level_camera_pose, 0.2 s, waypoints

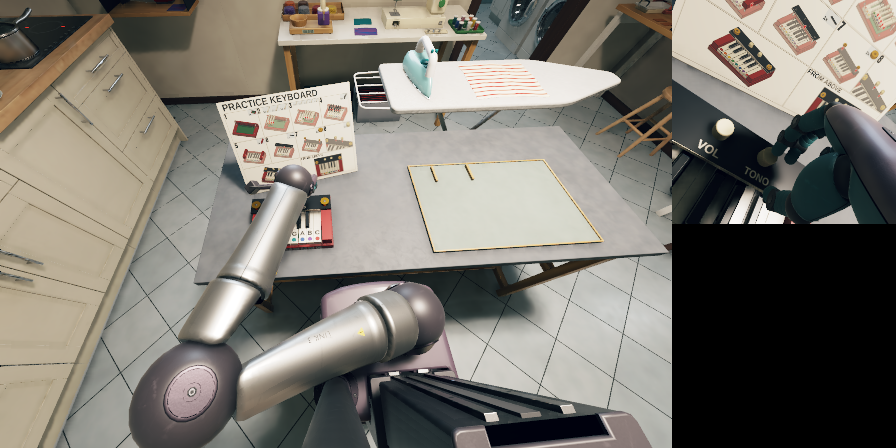R -108 566 414, 0 100 -1, -7 1 100, 30, tips 15 24 125, 24 69 125, 6 69 125, -10 40 66, -21 39 59. Base. Head -4 60. Camera 666, 0 87 50, 100 0 0
R473642353500600499493501600030t500500500i500500500m500500500r500500500l500500500 B500500500 E500500

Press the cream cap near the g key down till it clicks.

Rt500499500
